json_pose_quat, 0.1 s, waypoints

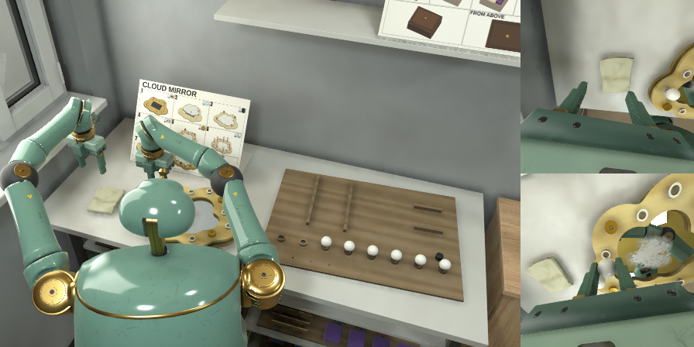R 624 60 103, -1 -1 -100, -39 -92 1, 30. L 674 270 141, 0 -1 -100, -46 -89 0, 70. Base. Camera -585 -162 1163, 76 -7 -65, -7 -100 2
{"right": {"position": [0.624, 0.060, 0.103], "rotation": [0.004, 0.980, -0.201, -0.004], "gripper": 0.030}, "left": {"position": [0.674, 0.270, 0.141], "rotation": [0.003, 0.971, -0.238, 0.001], "gripper": 0.070}, "base": [0.000, 0.000, 0.000]}

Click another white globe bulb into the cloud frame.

{"right": {"position": [0.627, 0.062, 0.097], "rotation": [0.003, 0.978, -0.208, 0.000], "gripper": 0.024}, "left": {"rotation": [0.003, 0.971, -0.240, 0.000]}, "base": [0.000, 0.001, 0.001]}
